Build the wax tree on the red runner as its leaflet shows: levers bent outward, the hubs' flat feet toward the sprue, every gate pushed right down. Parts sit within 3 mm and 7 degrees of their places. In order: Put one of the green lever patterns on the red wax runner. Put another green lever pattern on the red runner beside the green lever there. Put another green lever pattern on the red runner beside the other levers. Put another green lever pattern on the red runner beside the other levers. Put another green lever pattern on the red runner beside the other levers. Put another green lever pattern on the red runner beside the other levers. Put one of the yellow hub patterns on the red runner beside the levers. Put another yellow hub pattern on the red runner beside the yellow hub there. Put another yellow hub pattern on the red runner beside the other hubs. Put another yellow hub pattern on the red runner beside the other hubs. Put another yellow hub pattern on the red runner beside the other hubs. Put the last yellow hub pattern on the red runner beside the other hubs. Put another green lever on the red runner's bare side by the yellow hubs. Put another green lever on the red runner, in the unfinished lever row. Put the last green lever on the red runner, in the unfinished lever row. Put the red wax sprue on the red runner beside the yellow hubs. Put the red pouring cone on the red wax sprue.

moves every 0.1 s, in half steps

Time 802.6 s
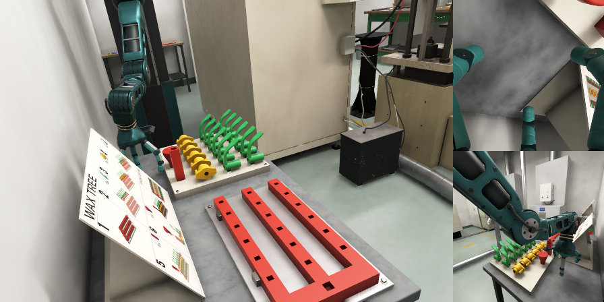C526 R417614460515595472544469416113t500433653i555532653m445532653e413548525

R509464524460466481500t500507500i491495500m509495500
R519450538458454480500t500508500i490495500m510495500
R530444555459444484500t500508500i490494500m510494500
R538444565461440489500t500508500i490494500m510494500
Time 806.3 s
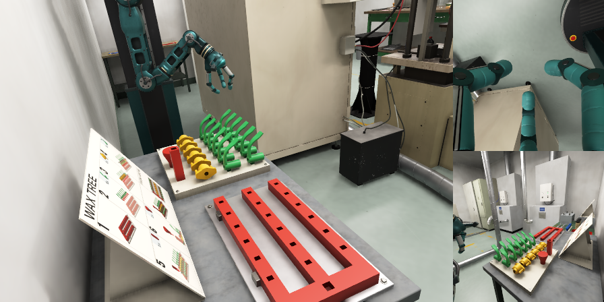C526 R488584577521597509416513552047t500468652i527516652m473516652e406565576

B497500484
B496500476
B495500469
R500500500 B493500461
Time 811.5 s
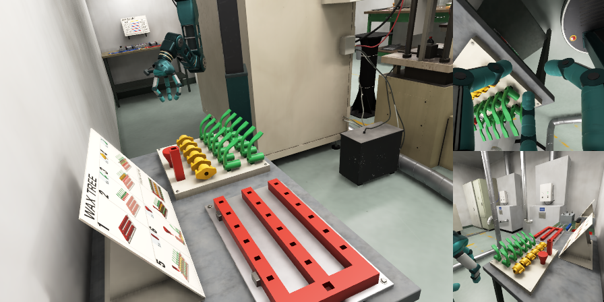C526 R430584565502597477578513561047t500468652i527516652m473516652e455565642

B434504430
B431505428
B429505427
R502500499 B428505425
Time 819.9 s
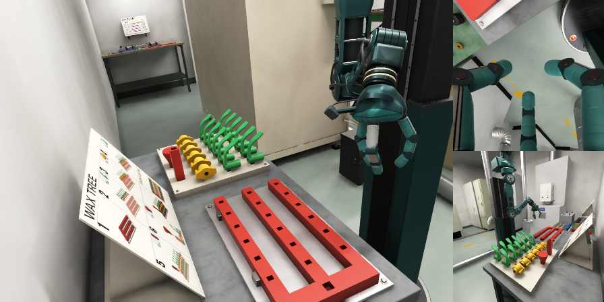C526 R575584384506597478563513577047t500468652i527516652m473516652e584565466

B500501545
B499501540
B499501535
R498498501 B500501529
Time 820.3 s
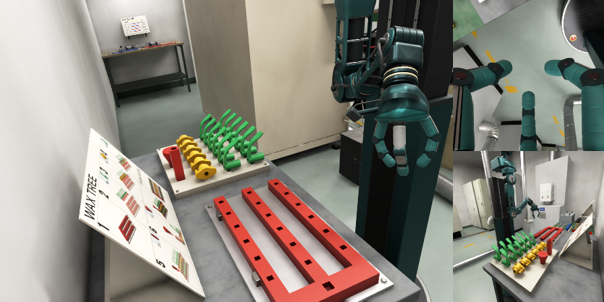C526 R584584381509597479554513583047t500468652i527516652m473516652e585565464

B500501524
B500501519
B499501514
B500501508
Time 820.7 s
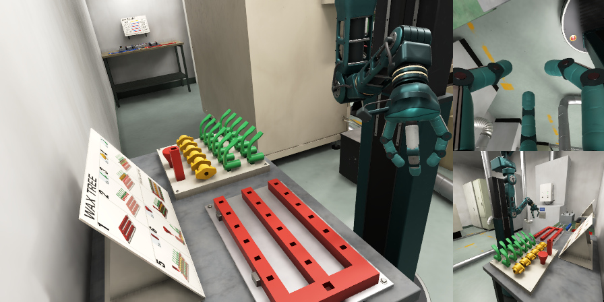C526 R588584380510597480550513586047t500468652i527516652m473516652e585565462

hold
hold
hold
R487502510502506499500 B500500500
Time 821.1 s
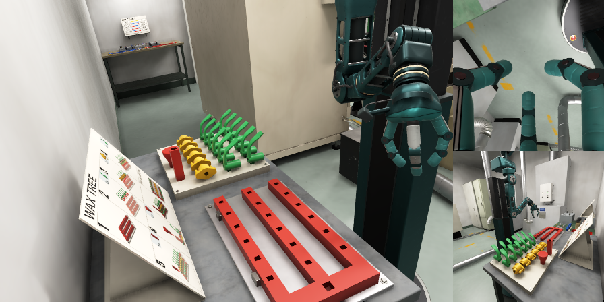C526 R588584380510597480550513586047t500468652i527516652m473516652e585565462

R472504522506514498500
R450508537511526496500
R434510551515534494500
R418512566518542495500
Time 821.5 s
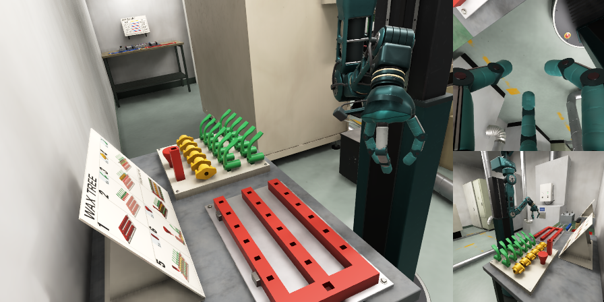C526 R577585389510598486566504575047t500468652i527516652m473516652e585565465

R409512574518548497500
R405512582518550497500
R407510586516550498500
R409508587516548498500
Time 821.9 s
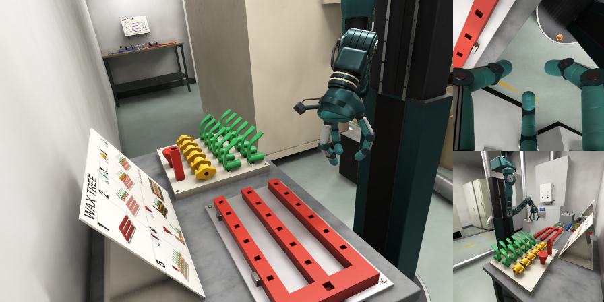C526 R558588406510599494588495548047t500468652i527516652m473516652e589564469

R412506588514548499500
R413504592515548501500
R417502595513548501500
R418500598513548501500
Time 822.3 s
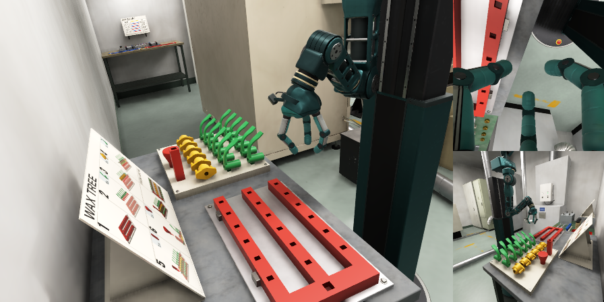C526 R541588425510599499598490515047t500468652i527516652m473516652e593564467

R421498599511546502500
R424496602510546503500
R426496604510546503500
R428496607510546503500
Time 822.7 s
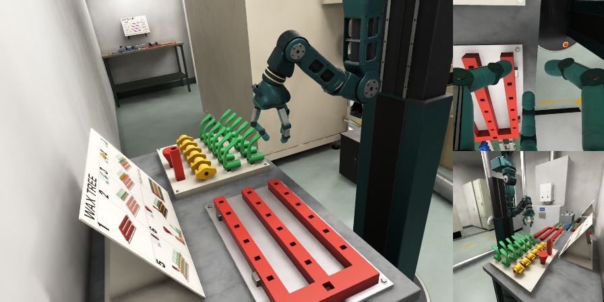C526 R526588446510599501598490481047t500468652i527516652m473516652e590565461

R431494608508544503500
R433494610506544504500
R436496613506544504500
R437496614504542505500
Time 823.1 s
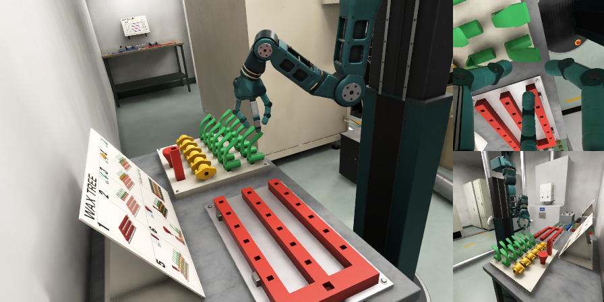C526 R513587469509600501587493451047t500468652i527516652m473516652e579565459

R440494616502542506500
R442494617502542506500
R444494616501542504500
R447494617500542506500
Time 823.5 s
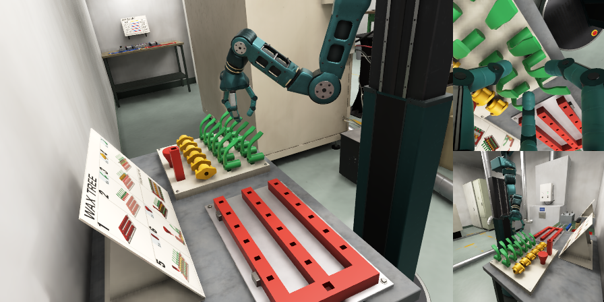C526 R501586492506600498569494428047t500468652i527516652m473516652e566563464

R449494618500542506500
R452496619498542507500
R454496619499542509500
R460500608499538509500
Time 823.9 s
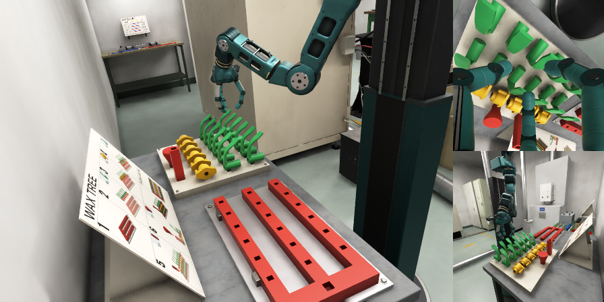C526 R492585516500600495545495411047t500468652i527516652m473516652e553557475

R469502591499532509500
R477502567498524507500
R484500543500516504500
R493500520
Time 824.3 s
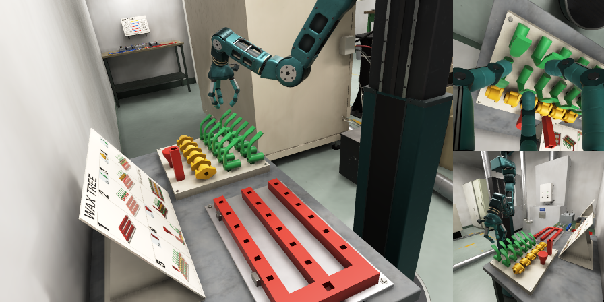C526 R488586529496600493531495405047t500468652i527516652m473516652e547553483

hold
R497500499501500502500
hold
hold
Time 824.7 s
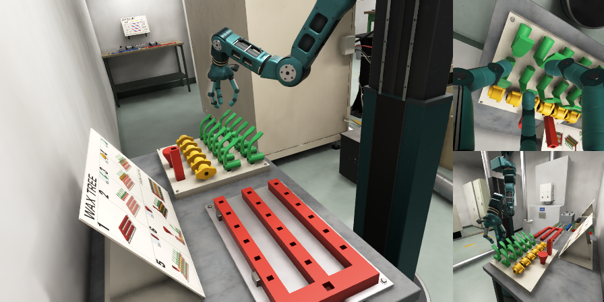C526 R487586529495600494531495405047t500468652i527516652m473516652e547552483

R500518504500498500500
R497540508501496502500
R496570512500496504500
R497590514498494507500
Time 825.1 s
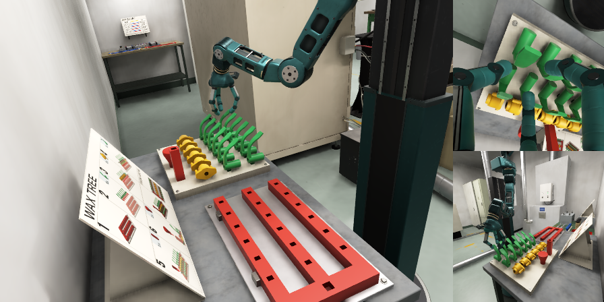C526 R487596531494600493533495406047t500468652i527516652m473516652e549553483

R502600512498494507500
R505598507
R505578502500498504500
R501552502
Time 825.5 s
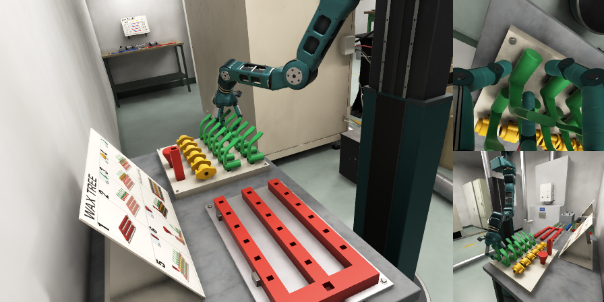C526 R487614532491599492536495407047t500468652i527516652m473516652e552555482

R501524502
R500508500
hold
hold
Rt500506501i496498501m504498501
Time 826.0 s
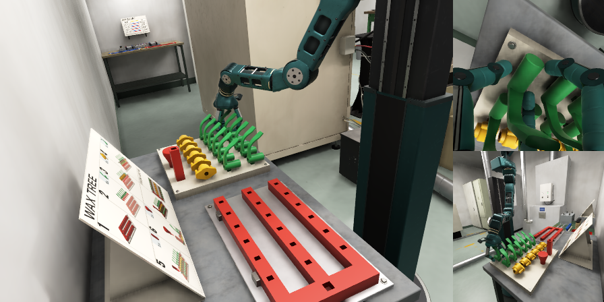C526 R487616532490599492536496407047t500468652i527516652m473516652e553555482

hold
Rt500507501i496498501m504498501
Rt500508499i495497500m505497500
Rt500509499i495497500m506497500
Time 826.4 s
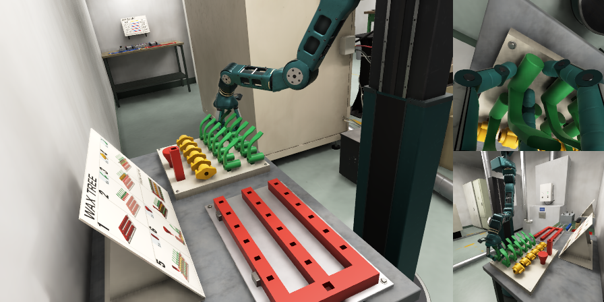C526 R487616532490599492536496407037t500475654i524514654m476514654e553555482

Rt500510498i495497500
Rt500511497i494497499m506496499
Rt500513496i494496499m507496498
Rt500515494
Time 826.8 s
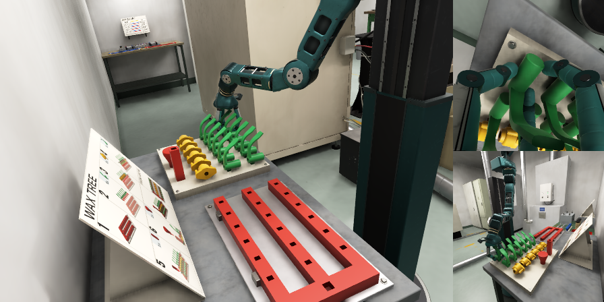C526 R487616532490599492536496407036t500476654i524514655m477513654e553555482

Rt500517492
hold
hold
R500490500
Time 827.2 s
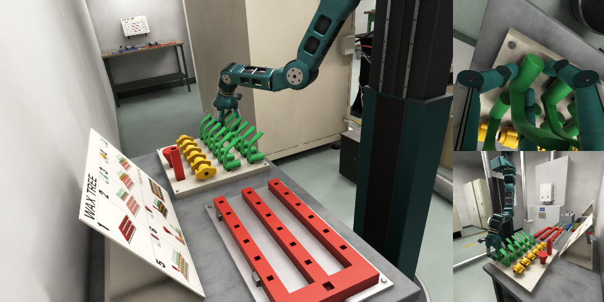C526 R487616532490599492536496407035t500477653i524514655m477513655e553555482

R500478500
R501466502
R501460502500502500500
R501446504494508500500
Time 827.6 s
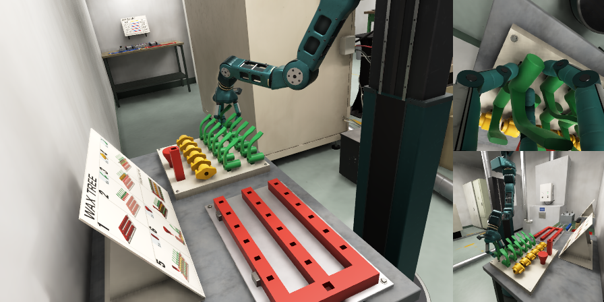C526 R487609532490599492535496406035t500477653i524514655m477513655e553555482

R500434506488518502500
R499424503481528505500
R495422491475534508500
R490424474469542510500
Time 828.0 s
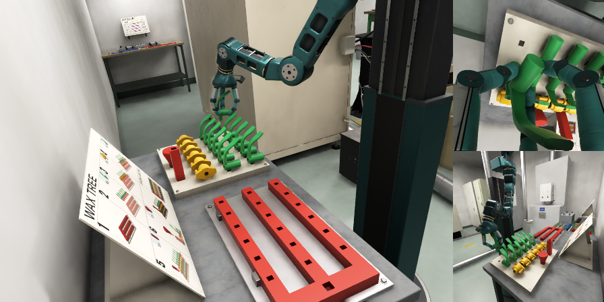C526 R487593531483597480516483403035t500477653i524514655m477513655e550553486

R480430454466548511500
R468440435464552512500
R456452420462554513500
R446468411462554513500
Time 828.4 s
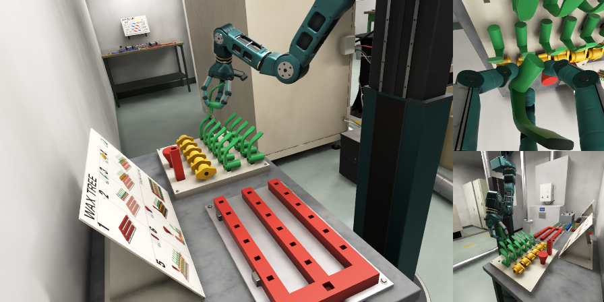C526 R479582517464587467482459411035t500477653i524514655m477513655e547551486

R439480404464552512500
R438488400466550511500
R439494397468550510500
R438496395469550510500
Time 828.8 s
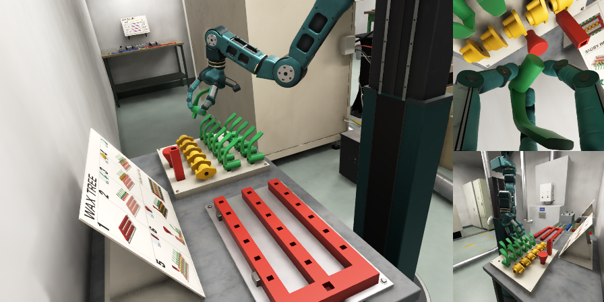C526 R466579496445575465458438434035t500477653i524514655m477513655e544552480

R440498395471550507500
R444502393472552505500
R449506391473552502500
R455506389472552500500
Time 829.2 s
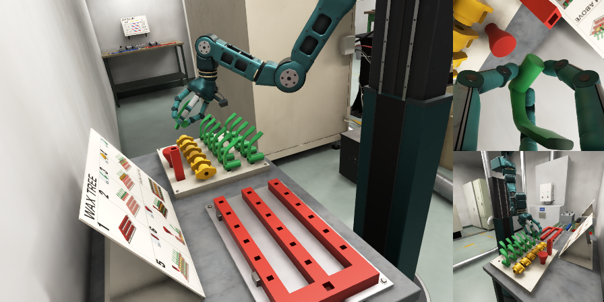C526 R455579477432568473443428461035t500477653i524514655m477513655e543553470

R462506390473554497500
R471506391474556493500
R480508392474558489500
R492512396475558484500
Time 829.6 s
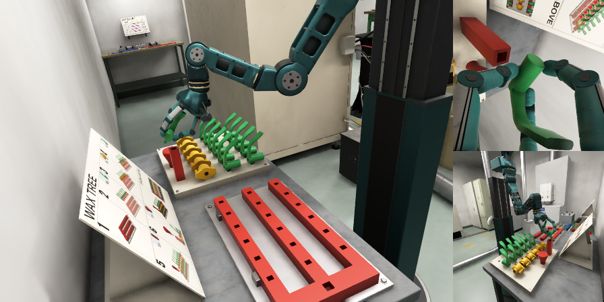C526 R448581452428569491431428505035t500477653i524514655m477513655e540552460

R505516402476558482500
R518520409478558476500
R531526415478558472500
R542528421479556467500
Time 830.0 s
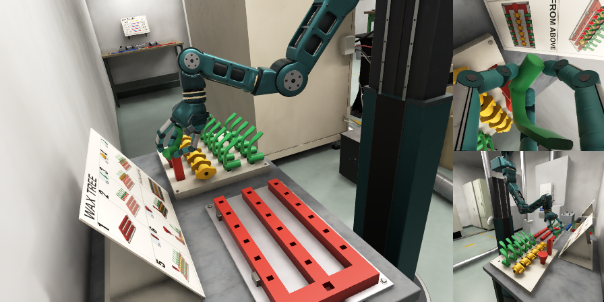C526 R453586434441580507430444545035t500477653i524514655m477513655e537550450

R550532429480556465500
R557534437483554462500
R562536444482554460500
R566538449482552460500
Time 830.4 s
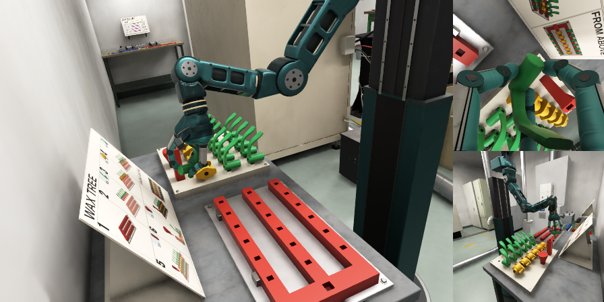C526 R466594421469594514442470576035t500477653i524514655m477513655e535548445

R566540455484552459500
R561542464486546463500
R551540472488538468500
R535538484491524478500
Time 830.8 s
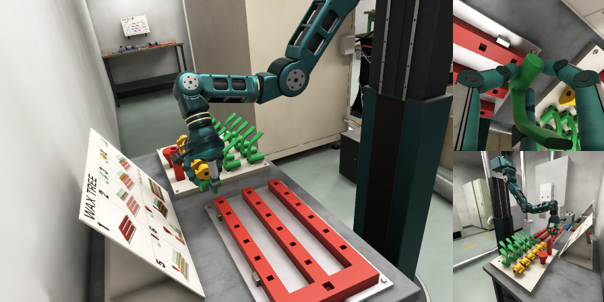C526 R478602413498599511463489592035t500477653i524514655m477513655e536548443

R519532493496512489500
R506518498
hold
R500500500
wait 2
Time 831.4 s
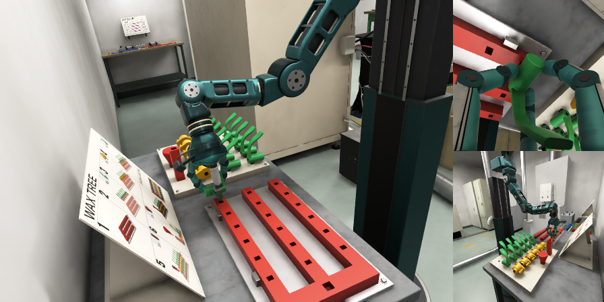C526 R480606413501600509466491593035t500477653i524514655m477513655e536548444

R501504502505500502500
R503508503512500504500
R503508501
R502506499
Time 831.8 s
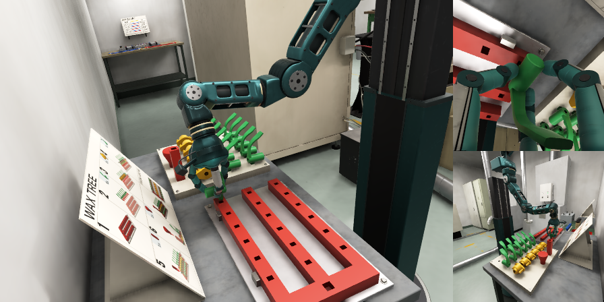C526 R480607413499599515466486593035t500477653i524514655m477513655e537548443

R500506500501502502500
hold
R500504500500500500500
R500504500
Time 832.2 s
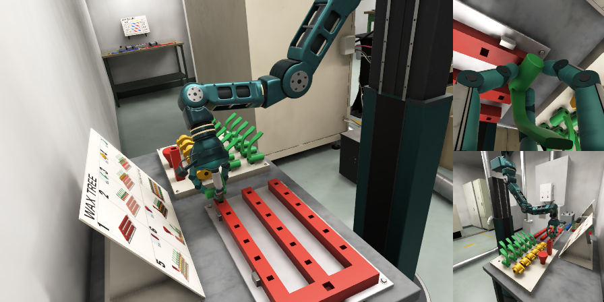C526 R480608413498599515466485593035t500477653i524514655m477513655e537549443

R500508500
R500510500
R500512500
R500512500
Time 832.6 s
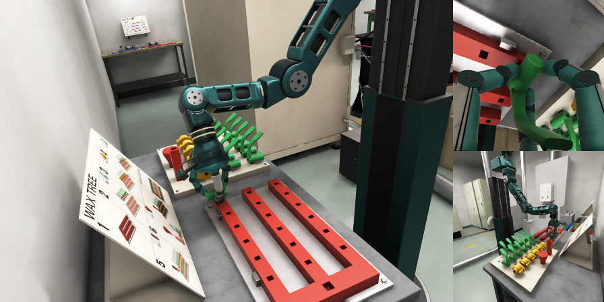C526 R480610413499599515466485593035t500477653i524514655m477513655e537548442

R500512500
R500510500
R500510500
R500508500
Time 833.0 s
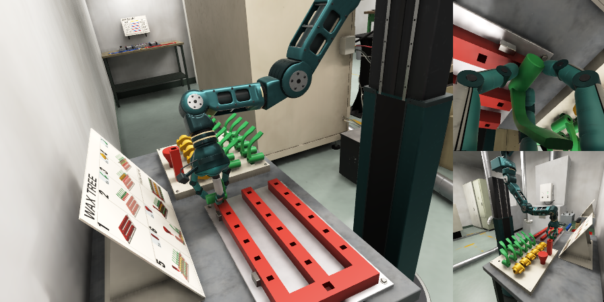C526 R480612413499599515466485593035t500477653i524514655m477513655e537548442

hold
Rm506497498
hold
Rt500513495i495497499m505497499
Rt500505498i498499499m502499499
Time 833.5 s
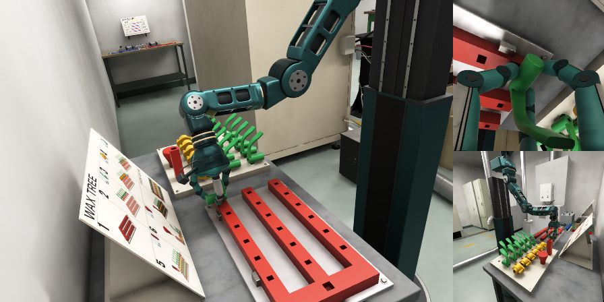C526 R480612413499599515466485593035t500477653i524514655m477513655e537548442

Rt500499500i501500500m499500500
R501504502t500499500i501501500
Rt500499500i502501500m498501500
R501504502t500499500i503502500m497502500
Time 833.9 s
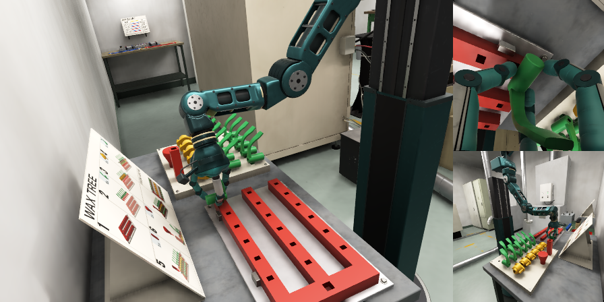C526 R480613413499599515466485593039t500474654i526515655m475514654e537548442

R501502502t500496499i505503499m495503499
Rt500492499i506503498m493504499
Rt500494499i502501498m497502499
Ri500500498m500500499
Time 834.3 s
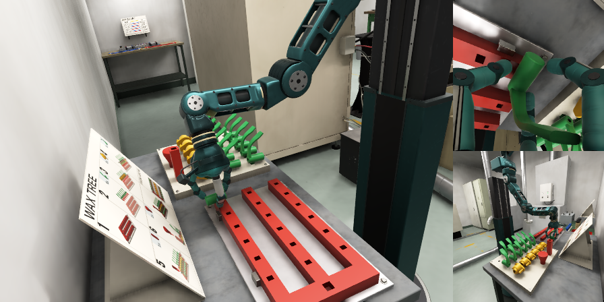C526 R480613414499599515466485593051t500467653i530517653m470517653e537548443

R500496500t500500499i498499499
R501484502501498502500t500501500m502499499
R504470505500496504500
R512456508498488511500
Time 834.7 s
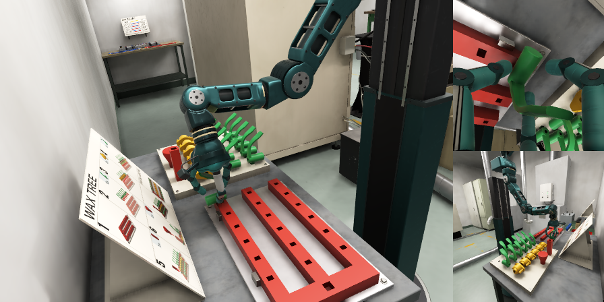C526 R480609414496599515464485592048t500468653i528516653m472516652e538549443

R517448511498482516500
R520450512499478520500
R516456513502478521500
R510468515504480520500
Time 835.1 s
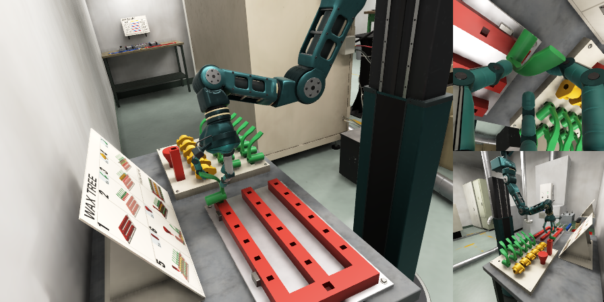C526 R483599417479597512453479586048t500468653i528516653m472516652e546555446

R504476516504480520500
R497480520505476524500
R492478529505470528500
R486480542509464533500
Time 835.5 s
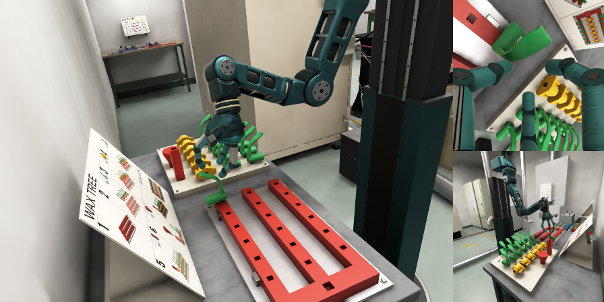C526 R482594422460591509443467575048t500468653i528516653m472516652e553558448

R480484553512456536500
R473488564516450537500
R470490572518446536500
R470490578522446534500
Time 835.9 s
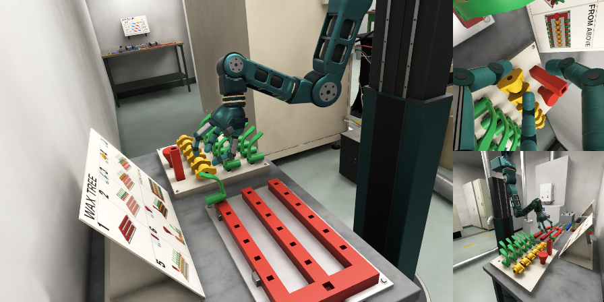C526 R477591433439579501433447552048t500468653i528516653m472516652e560561454

R472490582523446532500
R478490586525444527500
R483488590528444523500
R490486592531444518500
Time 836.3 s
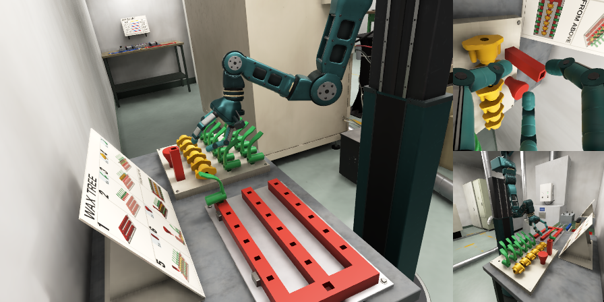C526 R471589453426565485433426508048t500468653i528516653m472516652e563562459

R496484594532446516500
R503482597533446513500
R512482598534446510500
R521480597535446508500
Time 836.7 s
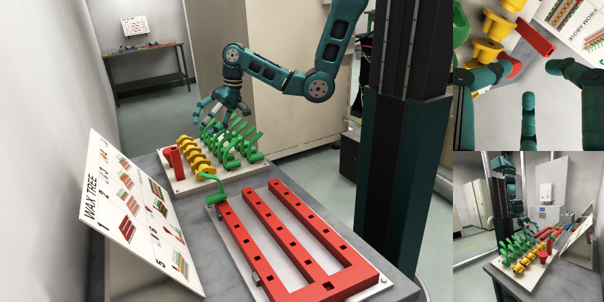C526 R473585473429564471445424467048t500468653i528516653m472516652e562562465

R527482597536446505500
R531482597537446503500
R538482597539446500500
R543484595542446497500
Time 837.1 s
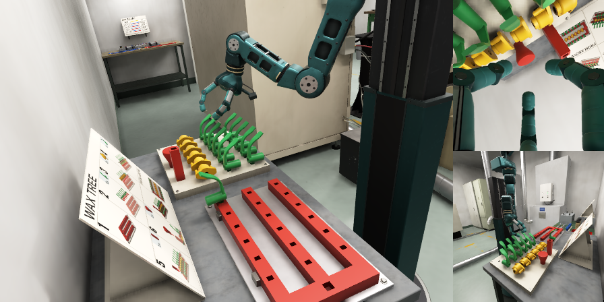C526 R480581493441572463466437430048t500468653i528516653m472516652e559560472

R546488591543448494500
R548494586543448494500
R546502581542448492500
R543518573543446490500
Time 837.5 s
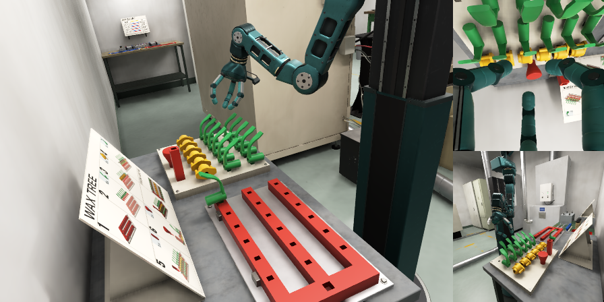C526 R490581511458585468495462408048t500468653i528516653m472516652e559559478

R535536564541448489500
R521558548534452489500
R505574530526458490500
R494580513518466491500
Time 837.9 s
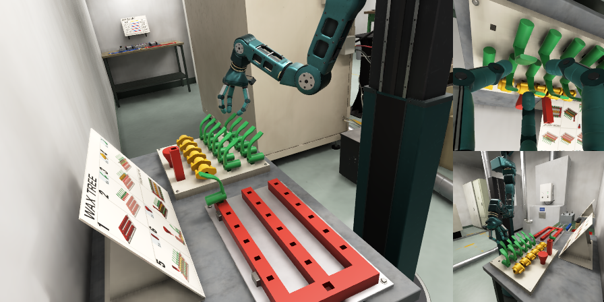C526 R494594520475594476524482405048t500468653i528516653m472516652e561559478

R487576501512472493500
R486558491507480495500
R489538487503486497500
R493518492
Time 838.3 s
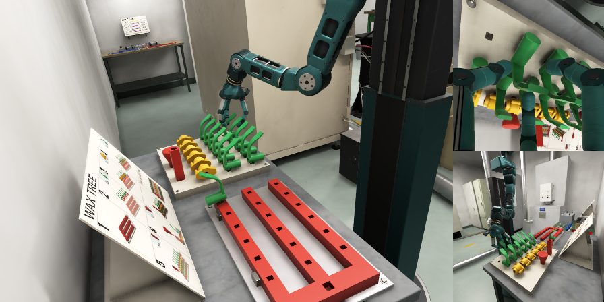C526 R492604519481596477537485408048t500468653i528516653m472516652e561560477

hold
hold
R502500499502500499500
R502500499507500495500
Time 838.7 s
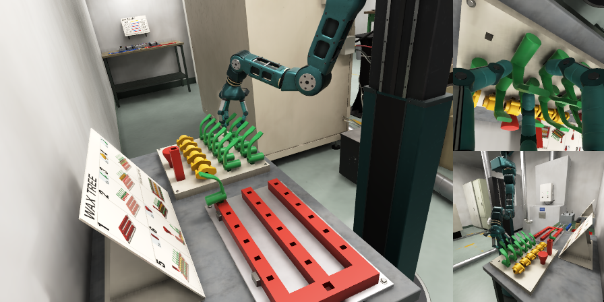C526 R492605519482596478537486408048t500468653i528516653m472516652e561560477

R499502498510500494500
R499510496514500492500
R499520498518500491500
R501530497515500490500
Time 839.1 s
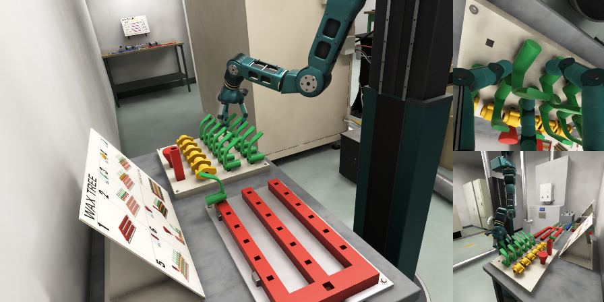C526 R492608519488599489536494407048t500468653i528516653m472516652e561560475

R499538498510500494500
R500542500505500496500
R499538503
R499522503
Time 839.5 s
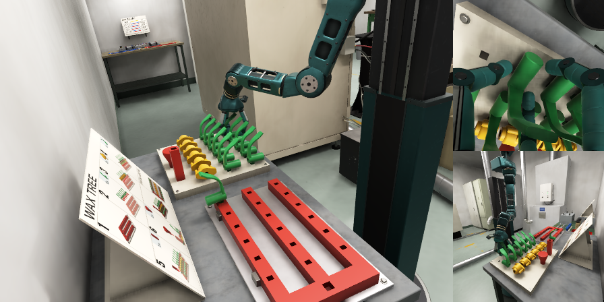C526 R492616519491599491536495407048t500468653i528516653m472516652e561560474

hold
hold
hold
Rt500507501i495497501m504497501
Ri496498501
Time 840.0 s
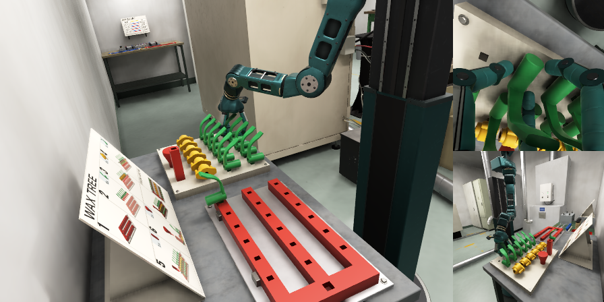C526 R492616519490599492536496407043t500471653i527515653m474515653e561560474

Rt500508500i495497501
Rt500508499i494497500m506497500
Rt500511498i494496499m506497500
Rt500511497i493496498
